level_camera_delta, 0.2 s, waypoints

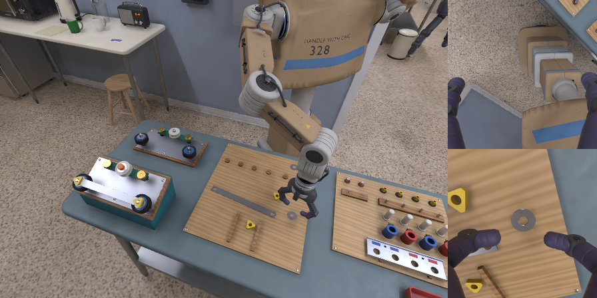R 240 726 431, 0 100 0, 72 0 -69, 43, tips 0 -30 130, 0 29 131. L 648 312 765, 0 100 0, -93 0 -37, 126, tips 0 75 146, 0 -74 147. Base. Camera 1653, 0 71 70, 100 0 0

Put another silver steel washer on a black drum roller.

R500504499500500500501t500499500i500500500 L500500500 B500500500
